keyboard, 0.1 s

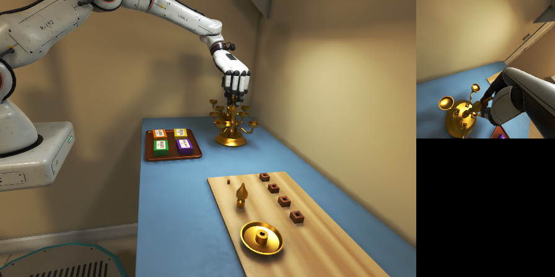R 114 220 901, 2 100 -5, 64 -5 -77, 0, tips 14 50 175, 23 80 177, 10 63 101, -14 58 89, -30 57 80. Base. Camera 392, 2 39 92, 100 -5 0

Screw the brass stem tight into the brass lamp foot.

> z5 thumb -1 -8 1 index -1 8 2
